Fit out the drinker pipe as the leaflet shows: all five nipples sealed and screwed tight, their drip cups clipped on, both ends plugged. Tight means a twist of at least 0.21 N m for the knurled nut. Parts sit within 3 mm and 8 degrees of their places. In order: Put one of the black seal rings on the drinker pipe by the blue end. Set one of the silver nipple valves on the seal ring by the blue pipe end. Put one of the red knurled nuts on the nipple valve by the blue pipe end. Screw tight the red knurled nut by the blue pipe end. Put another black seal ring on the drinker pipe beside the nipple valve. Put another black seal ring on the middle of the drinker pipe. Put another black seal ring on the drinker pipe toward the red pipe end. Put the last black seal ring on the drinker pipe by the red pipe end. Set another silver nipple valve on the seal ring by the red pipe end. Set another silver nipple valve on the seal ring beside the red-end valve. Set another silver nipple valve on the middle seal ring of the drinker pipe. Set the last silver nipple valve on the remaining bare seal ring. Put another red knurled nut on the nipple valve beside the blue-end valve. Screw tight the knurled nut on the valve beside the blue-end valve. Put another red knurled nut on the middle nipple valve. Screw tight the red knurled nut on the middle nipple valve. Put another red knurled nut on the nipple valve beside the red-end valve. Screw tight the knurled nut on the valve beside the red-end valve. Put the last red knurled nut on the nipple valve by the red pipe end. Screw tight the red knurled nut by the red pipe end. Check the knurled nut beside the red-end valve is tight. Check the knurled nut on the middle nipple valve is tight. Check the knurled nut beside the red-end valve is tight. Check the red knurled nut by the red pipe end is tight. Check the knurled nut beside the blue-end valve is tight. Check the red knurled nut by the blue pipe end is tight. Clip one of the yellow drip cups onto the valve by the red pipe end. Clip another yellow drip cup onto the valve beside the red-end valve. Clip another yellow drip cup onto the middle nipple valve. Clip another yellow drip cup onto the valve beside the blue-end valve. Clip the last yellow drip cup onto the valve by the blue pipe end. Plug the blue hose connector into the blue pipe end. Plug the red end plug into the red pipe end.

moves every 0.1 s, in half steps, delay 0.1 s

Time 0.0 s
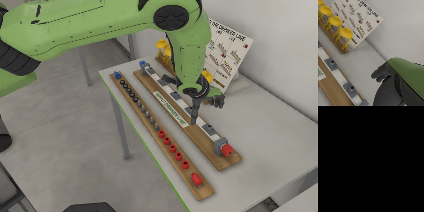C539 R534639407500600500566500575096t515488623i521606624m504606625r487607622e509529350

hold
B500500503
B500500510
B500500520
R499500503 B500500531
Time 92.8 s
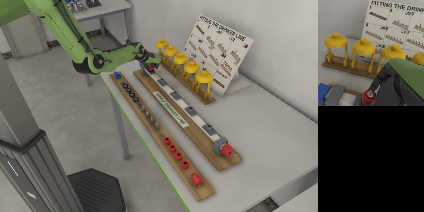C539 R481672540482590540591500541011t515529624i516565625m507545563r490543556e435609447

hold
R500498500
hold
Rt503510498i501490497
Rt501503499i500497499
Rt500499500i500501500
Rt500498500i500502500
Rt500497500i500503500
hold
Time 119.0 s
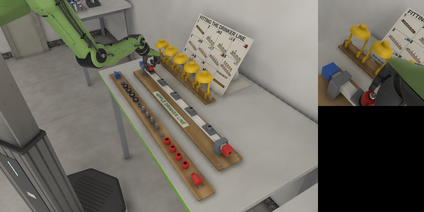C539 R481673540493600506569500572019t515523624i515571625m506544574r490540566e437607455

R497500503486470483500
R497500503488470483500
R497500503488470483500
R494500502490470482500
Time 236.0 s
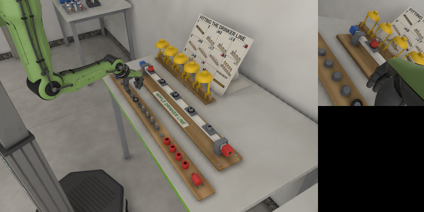C539 R462677495499600500561501579043t515518624i524576625m506576625r490540566e405612419

hold
hold
hold
R501510502
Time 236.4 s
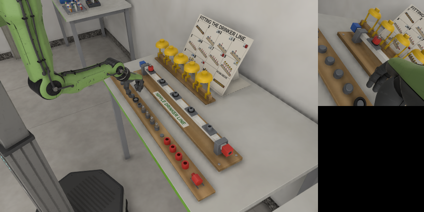C539 R462680495499600500561501579043t515518624i524576625m506576625r490540566e405612420

R501518502
R501524504
R499526503
R501526502
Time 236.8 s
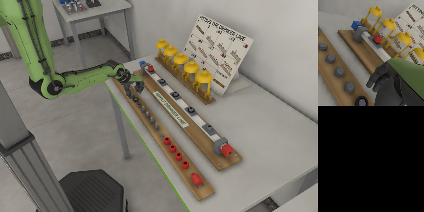C539 R462683495499600500561501579043t515518624i524576625m506576625r490540566e406612421

R500526500
R500524500
R498522501
R498514501
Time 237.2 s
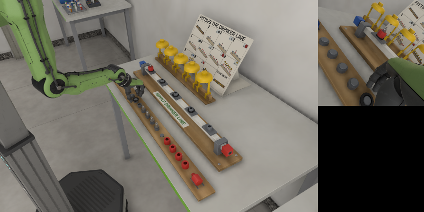C539 R462688495499600500561501579043t515518624i524576625m506576625r490540566e408612422

hold
hold
hold
Rt500506500i500495500m500495500
hold
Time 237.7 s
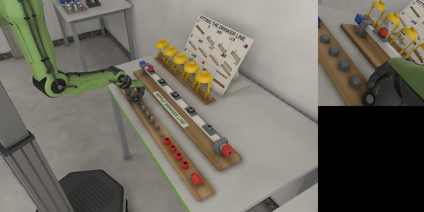C539 R462690495499600500561500579043t515518624i524576625m506576625r490540566e408612423

Rt500505500i500495500m500495500
Rt500504500i500495500m500495500
Rt500504500i500495500m500495500
Rt500504500i500495500m500495500
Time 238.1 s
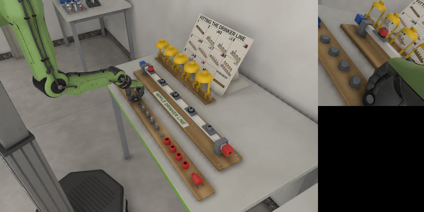C539 R462690495499600500561501579029t515525624i524569625m506568625r490540566e408612423

Rt500504500i500495500m500495500
Rt500499500i500495500m500501500
Ri499495500
R500500500t500505499i499499500m500497499
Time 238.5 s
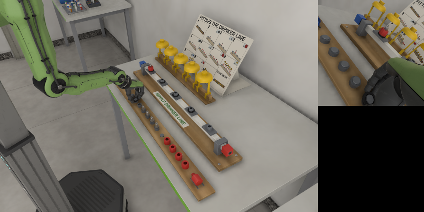C539 R462690495499600500561501579025t515525625i524563626m506567626r490540566e408612423

Rt500510498i499498499m500494499r500500499
Rr500500497
Ri500496498
R500494500t500509498m500495498r500500497
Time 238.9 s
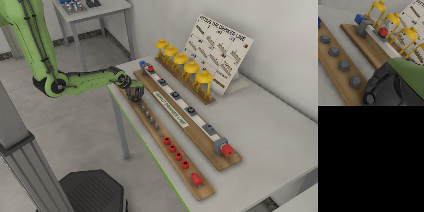C539 R462690495499600500561501579022t515527624i524563625m507566626r490540564e408612423

R500484500r500500497
R502472499m499494498
R504460499t501510498r500500497
R511450488500504500500
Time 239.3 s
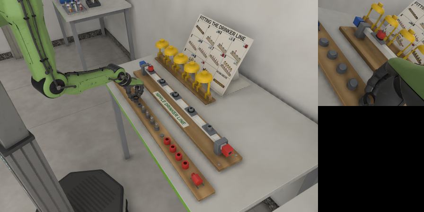C539 R463686495499600500561501579022t515527624i524562624m506566626r490540560e407612422

R526446475500510500500m500494498r500501497
R543448462500516500500
R556456449500520500500r500501498
R560458444500524500500t500510497r500501499
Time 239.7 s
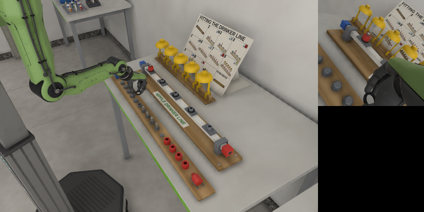C539 R469675490499600500567500574021t516528625i524562624m506566626r490541557e408612416

R561460441500526500500t500511497
R564460443500528500500m500493497r500501499
R568464441498528501500
R572470440498530501500
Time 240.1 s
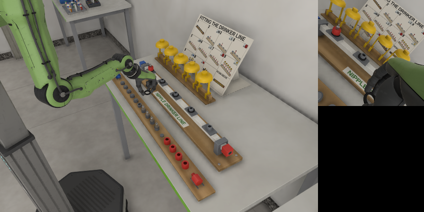C539 R481667478499600500580500560021t516528624i524562625m506566625r490542556e417611406

R575482439499532498500i499496499
R575492437499532498500t500511497
R575498437499532498500
R575496437499534498500
